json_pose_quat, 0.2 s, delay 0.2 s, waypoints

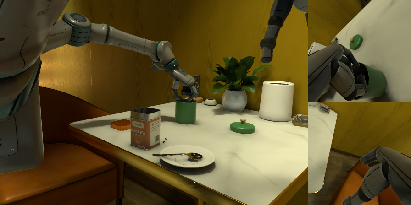R 514 -249 1047, 0 0 -100, 99 -15 0, 93, tips 15 -10 122, 21 103 119, 4 105 123, -13 105 119, -28 102 98. L 685 339 841, 10 12 -99, -64 77 2, 6, tips 17 -30 104, 18 -66 105, 6 -36 87, -9 -31 79, -19 -32 70. Camera 107 -544 1058, 44 88 -21, 90 -44 2
{"right": {"position": [0.514, -0.249, 1.047], "rotation": [0.000, 0.759, 0.652, 0.000], "gripper": 0.093, "thumb": [0.015, -0.010, 0.122], "index": [0.021, 0.103, 0.119], "middle": [0.004, 0.105, 0.123], "ring": [-0.013, 0.105, 0.119], "little": [-0.028, 0.102, 0.098]}, "left": {"position": [0.685, 0.339, 0.841], "rotation": [0.069, -0.340, 0.937, 0.038], "gripper": 0.006, "thumb": [0.017, -0.030, 0.104], "index": [0.018, -0.066, 0.105], "middle": [0.006, -0.036, 0.087], "ring": [-0.009, -0.031, 0.079], "little": [-0.019, -0.032, 0.070]}}

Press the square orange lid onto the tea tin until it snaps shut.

{"right": {"position": [0.514, -0.250, 1.047]}, "left": {"position": [0.652, 0.304, 0.840], "rotation": [0.043, -0.286, 0.957, 0.032], "middle": [0.006, -0.036, 0.086], "ring": [-0.009, -0.031, 0.078], "little": [-0.018, -0.032, 0.070]}}
